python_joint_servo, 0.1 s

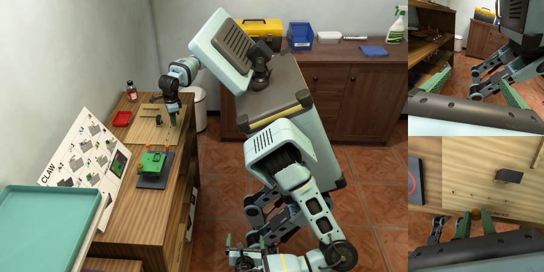R joints 117 51 -91 111 89 -89 -138, 476 -240 922, 1 0 -100, 32 -95 0, 23. L joints -16 32 20 109 -70 96 -107, 166 287 753, -8 -96 -27, -100 8 1, 110. Torso joints 405. Base. Camera 260 990 1839, 5 -77 -63, -100 -2 -4
right.servo_j([2.037, 0.891, -1.590, 1.943, 1.558, -1.551, -2.412])
right.gripper.move(0.023)
left.servo_j([-0.275, 0.560, 0.351, 1.905, -1.215, 1.677, -1.872])
left.gripper.move(0.110)
torso.move(0.405)
base.move(0.000, 0.000, 0.000)

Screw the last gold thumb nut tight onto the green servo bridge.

right.servo_j([2.084, 0.770, -1.585, 1.918, 1.605, -1.577, -2.318])
right.gripper.move(0.014)
left.servo_j([-0.275, 0.560, 0.351, 1.903, -1.216, 1.677, -1.873])
